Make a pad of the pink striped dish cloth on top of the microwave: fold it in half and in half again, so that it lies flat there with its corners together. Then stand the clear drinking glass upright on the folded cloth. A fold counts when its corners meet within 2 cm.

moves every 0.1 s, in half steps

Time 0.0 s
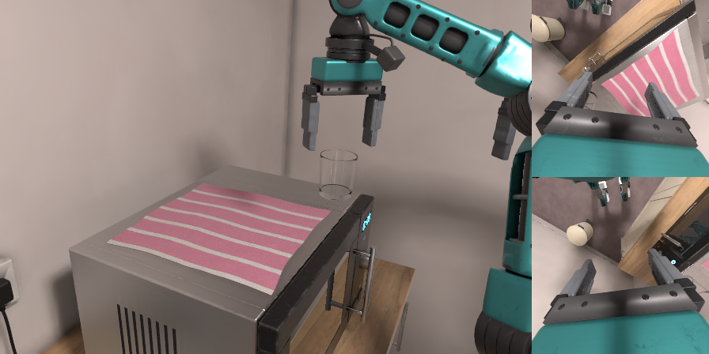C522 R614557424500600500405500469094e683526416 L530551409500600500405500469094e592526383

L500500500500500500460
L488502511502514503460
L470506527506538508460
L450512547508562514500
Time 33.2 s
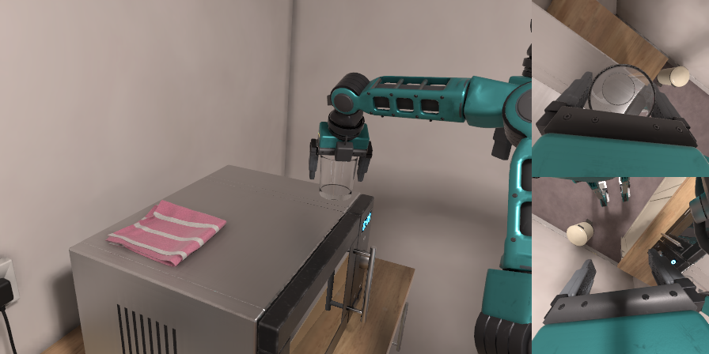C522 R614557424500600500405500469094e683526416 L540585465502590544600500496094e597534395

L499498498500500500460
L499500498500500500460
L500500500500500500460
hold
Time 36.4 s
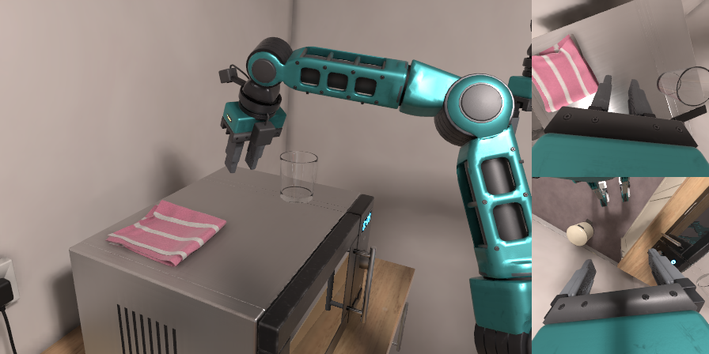C522 R614557424500600500405500469094e683527416 L489570433477590536585500553028e571532391

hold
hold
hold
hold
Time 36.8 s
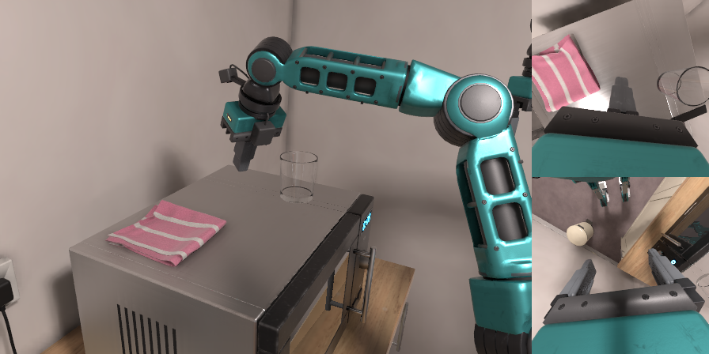C522 R614557424500600500405500469094e683527416 L489570433477591536585500553000e571532391

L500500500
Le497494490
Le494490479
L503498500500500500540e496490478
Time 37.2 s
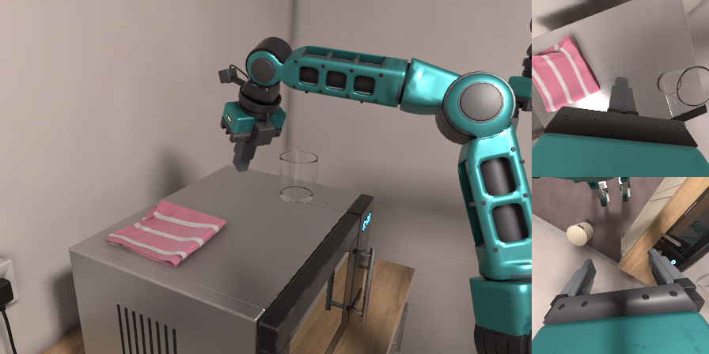C522 R614557424500600500405500469094e683527416 L489570433477591536585500553000e570531389

L520486510500500500540e514496499
L544472525500500500540e538504521
L574464542501500502540e560508527
L597466553503500500540e574506519
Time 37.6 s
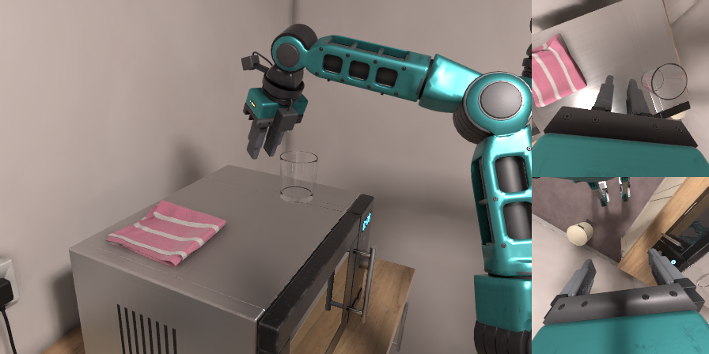C522 R614557424500600500405500469094e683527416 L501564440477590536585500553031e578531392

L605484557502498499540e582508516
L605506557500498500540e584514515
L581520545500500500540
L547518527500500500540e537508500
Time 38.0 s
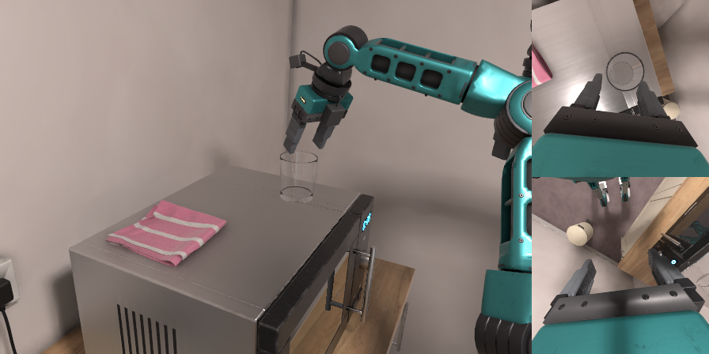C522 R614557424500600500405500469094e683527416 L521565451476590537584500554067e595534395

L520510510502500499532
hold
L500500500
hold
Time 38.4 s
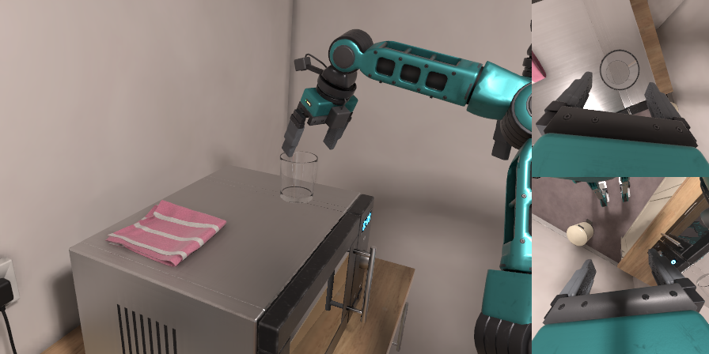C522 R614557424500600500405500469094e683527416 L523566452476590537584500554094e597534395

L498502501
L495512504
L492526509
L488542517e490502507
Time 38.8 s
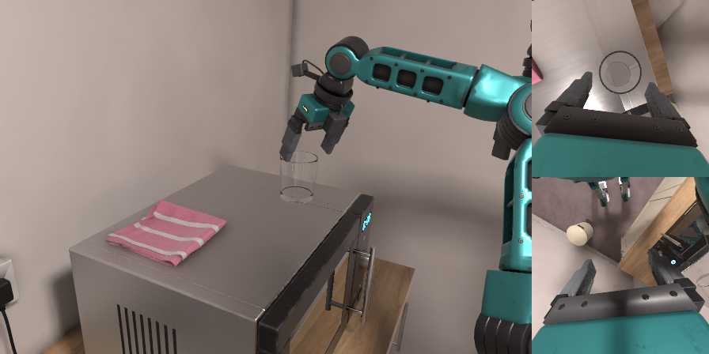C522 R614557424500600500405500469094e683527416 L521570453477590537584500554094e596534396

L486552521e487504510
L484558522e490510517
L485556524e488512521
L489546518
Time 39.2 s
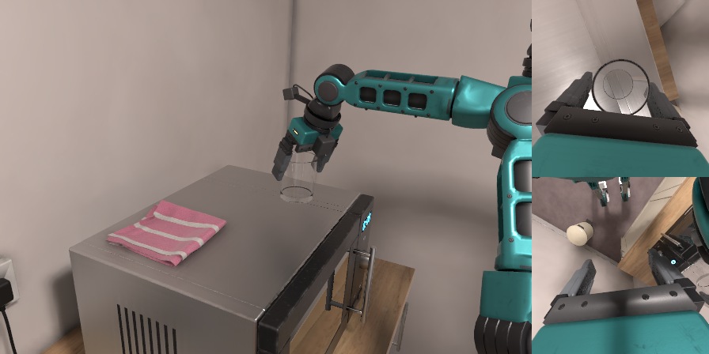C522 R614557424500600500405500469094e683527416 L518582458477590537584500554094e594536399

L492532513
L495518506
hold
hold
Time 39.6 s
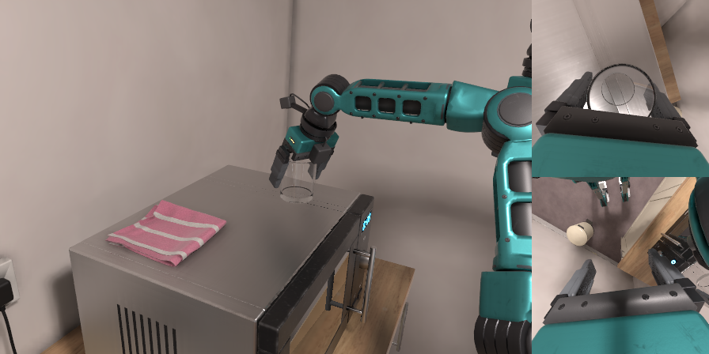C522 R614557424500600500405500469094e683527416 L517585460477590537584500554094e593537401

hold
hold
L500498500500500500460
L500498500500500500460
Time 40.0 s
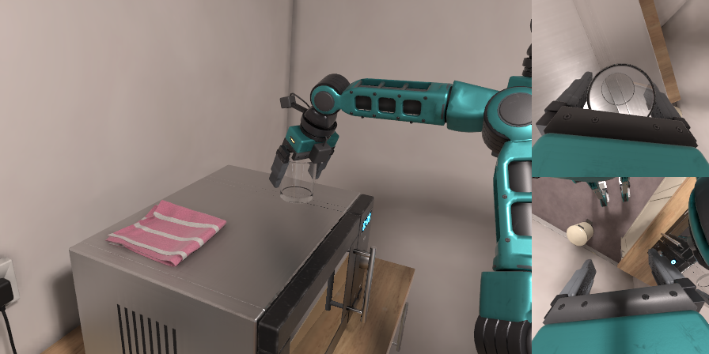C522 R614557424500600500405500469094e683527416 L517585460477590537584500554094e593537401

L500500500500500500460
hold
L500500500500500500460
L500500500500500500490
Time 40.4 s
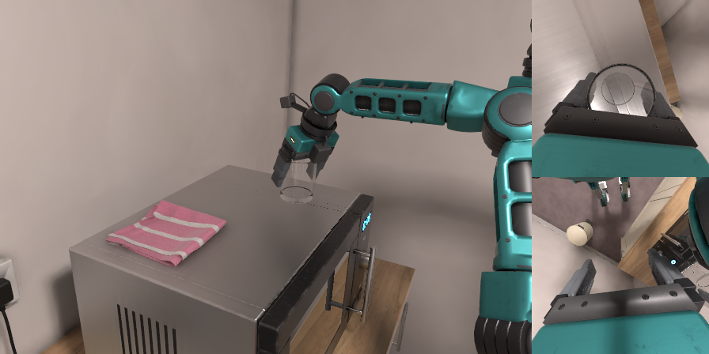C522 R614557424500600500405500469094e683527416 L517585459477590537584500554083e593537401

L500500500500500500490
L500500500500500500490
hold
hold
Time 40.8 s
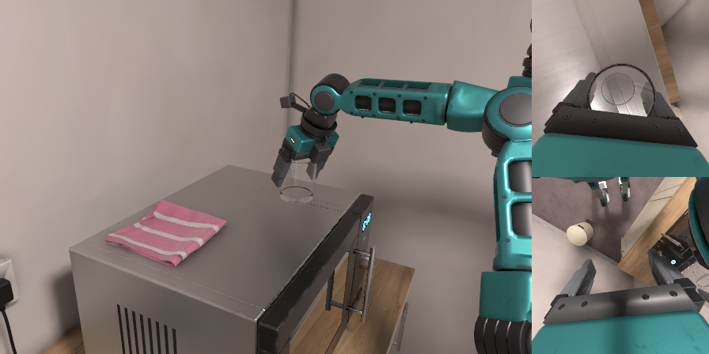C522 R614557424500600500405500469094e683527416 L517585459477590537584500554083e593537401

hold
hold
L500486500
L495468496500498500500
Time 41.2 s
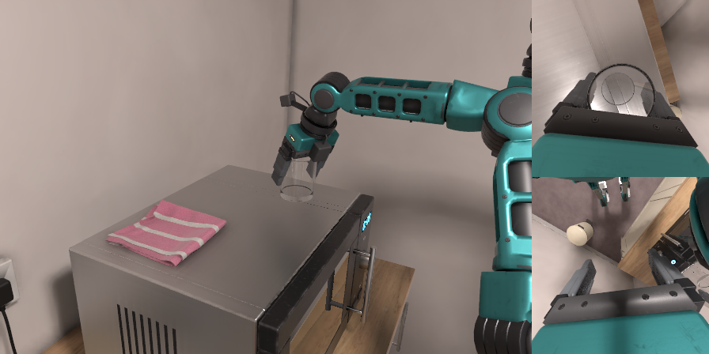C522 R613557424500600500405500469094e683527416 L517583460477590537584500554083e593537401

L476444481500494500500
L457430465500488500500
L436444451500482500500
L424470442500480500500
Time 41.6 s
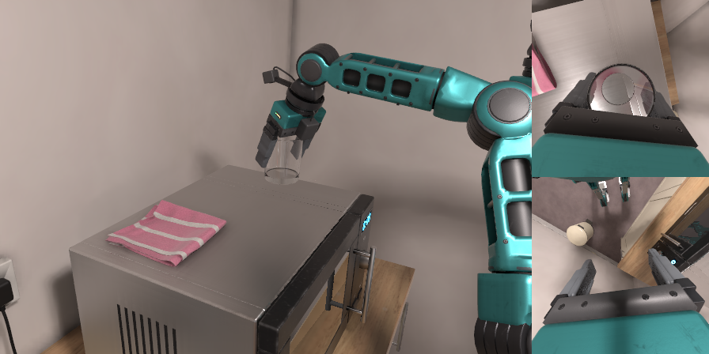C522 R614557424500600500405500469094e683527416 L506571451473590534578500562083e586535398

L419486438500478500500
L419492438498478501500e450494487
L418496436498478501500
L418496436501478502500
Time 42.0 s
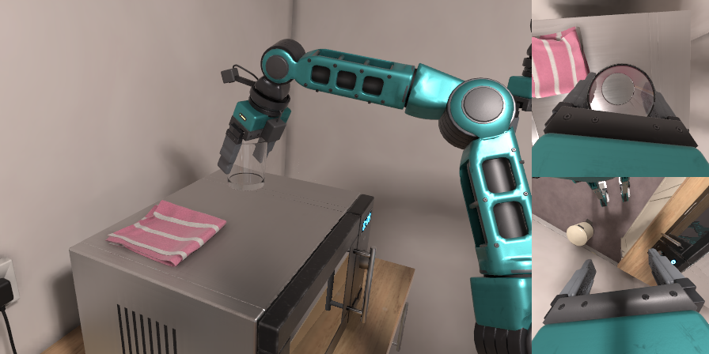C522 R614557424500600500405500469094e683527416 L488570437468590529567500575083e575534396

L418496436501478502500
L418496436500476500500
L419500438500476500500
L419506438501478502500
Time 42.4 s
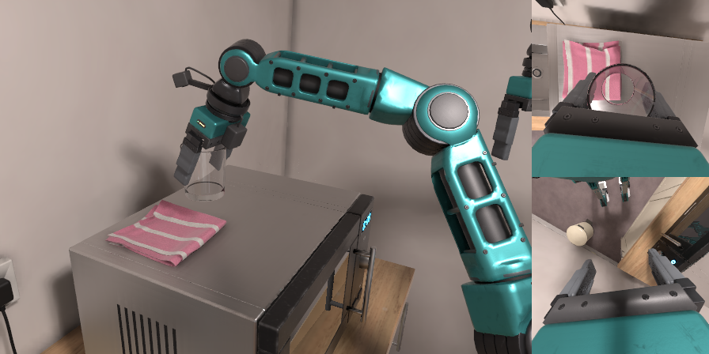C522 R613557424500600500405500469094e683527416 L472570424464590524554500584083e561536393

L426522441501480502500
L436538448498482501500
L459544468498488501500
L482540486e492504499
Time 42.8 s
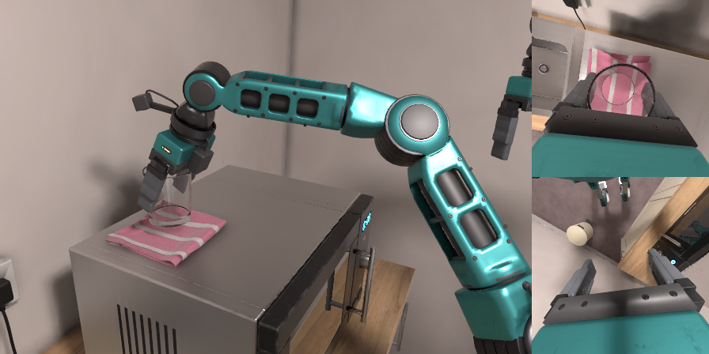C522 R613557424500600500405500469094e683527416 L457579413460590518542500591083e552540392

L498522497
hold
hold
hold
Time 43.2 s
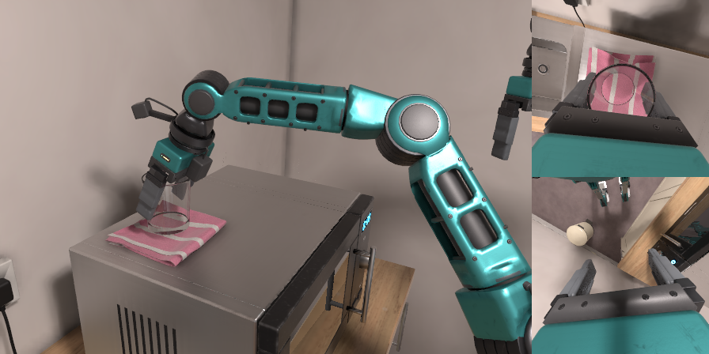C522 R613557424500600500405500469094e683527416 L457581413460590518543500591083e552540392

hold
hold
hold
L503498500
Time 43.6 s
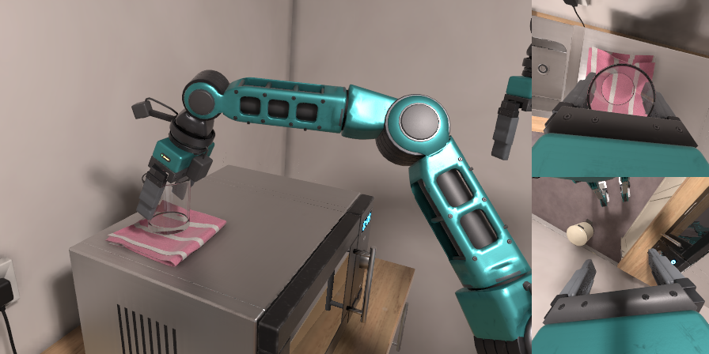C522 R613557424500600500405500469094e683527416 L457581413460590518543500590083e552540392

hold
hold
hold
L500500500
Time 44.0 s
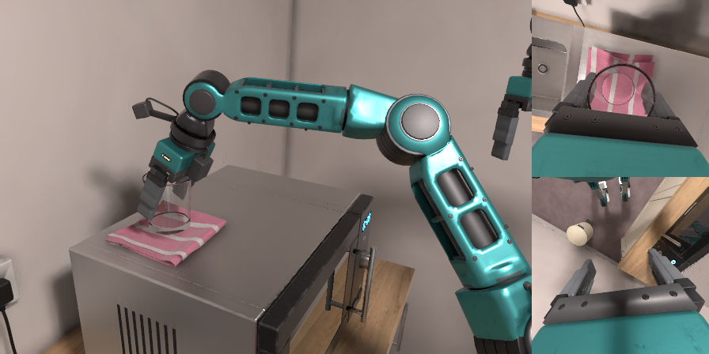C522 R613557424500600500405500469094e683527416 L458581413460590518543500590083e552539392

L500504500
L502508499
L502510499
L500510500
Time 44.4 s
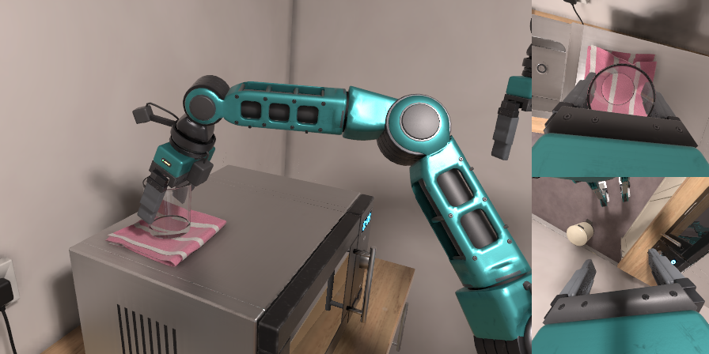C522 R613557424500600500405500469094e683527416 L458583413460590518543500591083e552540392

L500510500
L500508500
L503508500
L503510500
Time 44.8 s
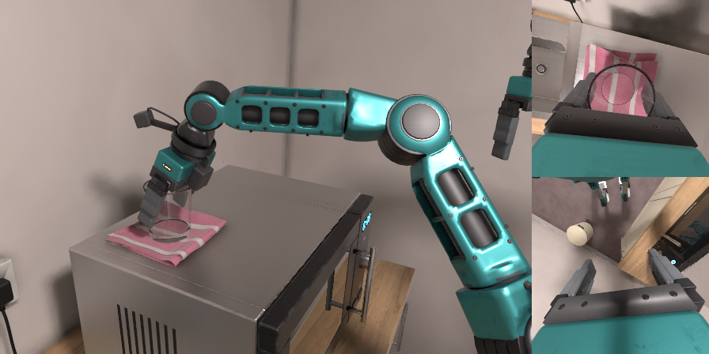C522 R614557424500600500405500469094e683527416 L458584413460590518543501590083e552540393

L500498500
hold
hold
hold
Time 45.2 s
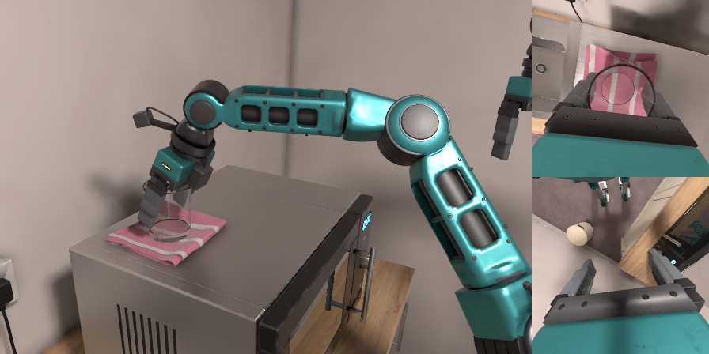C522 R614557424500600500405500469094e683527416 L458584413460590518543500590083e552540393

hold
hold
L500500500500500500511
hold
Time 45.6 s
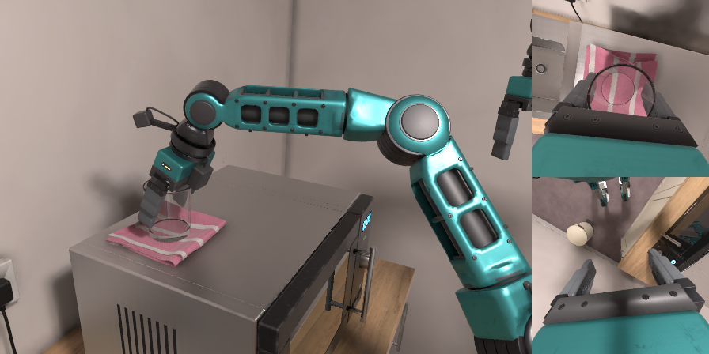C522 R614557424500600500405500469094e683527416 L457584413460590518543500590087e552540393

hold
hold
L502498499
L511478494
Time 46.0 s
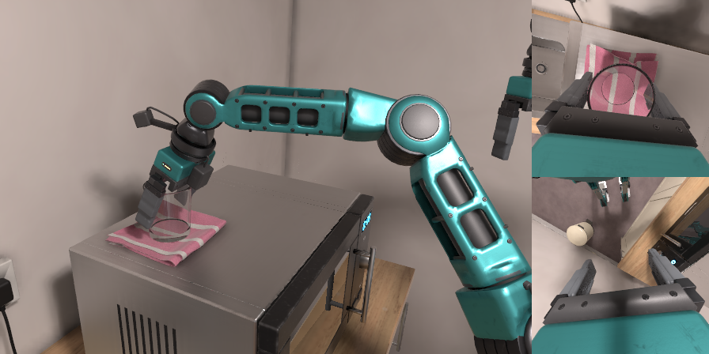C522 R613557424500600500405500469094e683527416 L458584413460590518543500590094e552540393

L520452490
L529430486
L534416485
L534410485
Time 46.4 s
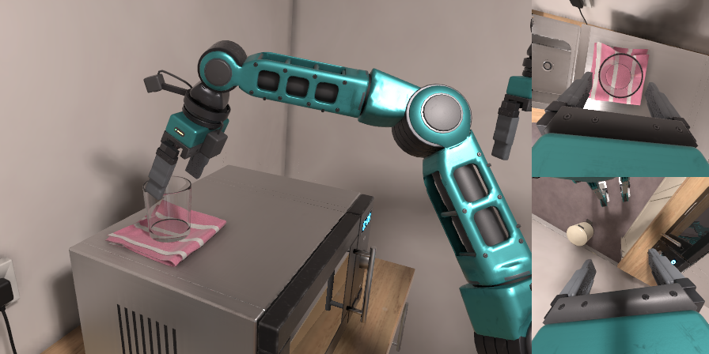C522 R614557424500600500405500469094e683527416 L464567410460590519543500590094e557536390

L531412485
L523430488
L515454494
L506478498
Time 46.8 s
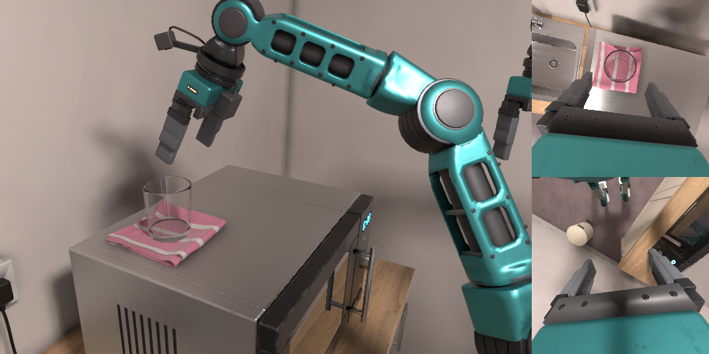C522 R614557424500600500405500469094e683527416 L469554408460590518543500590094e558533386

hold
hold
hold
hold
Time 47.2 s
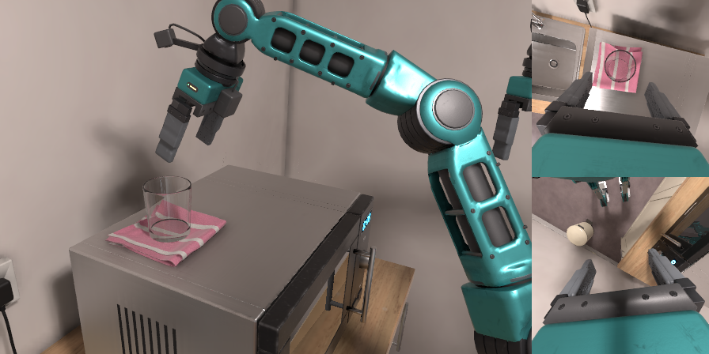C522 R614557424500600500405500469094e683527416 L469553407460590518543500590094e558533386

hold
hold
L497502500
hold
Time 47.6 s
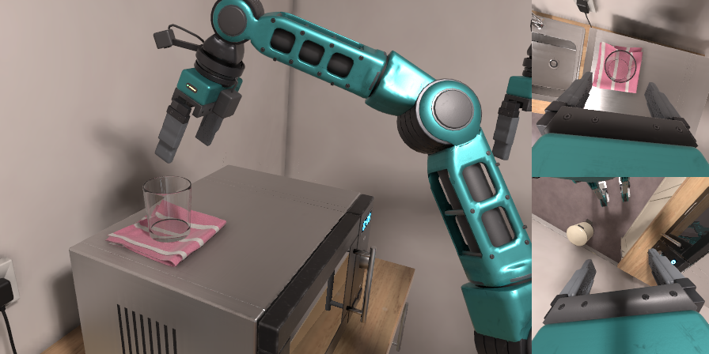C522 R614557424500600500405500469094e683527416 L469554407460590518543500591094e557533386

hold
hold
hold
hold
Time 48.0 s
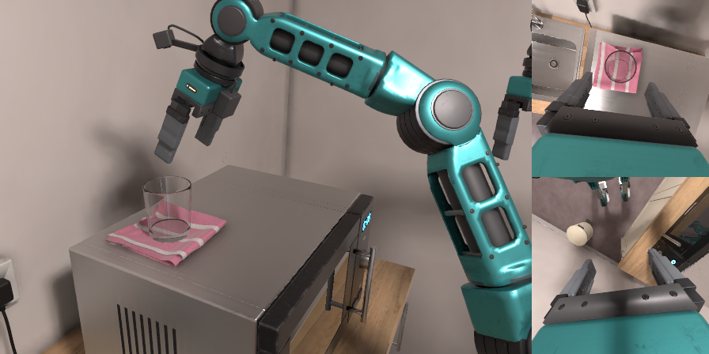C522 R614557424500600500405500469094e683527416 L469554407460590518543500590094e557533386

hold
hold
hold
hold
